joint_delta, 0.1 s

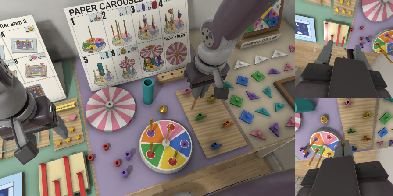R joints -10 27 50 84 -1 18 11, 409 -129 969, 0 0 -100, 0 -100 0, 7. L joints 15 31 23 112 1 14 -16, 380 274 1023, 0 -1 -100, 0 -100 1, 60. Torso joints 876. Base. Camera 149 109 1469, 49 -16 -86, -31 -95 0

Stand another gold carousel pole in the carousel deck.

R447453538566509447544493 L500500500500501499499500 B500500500
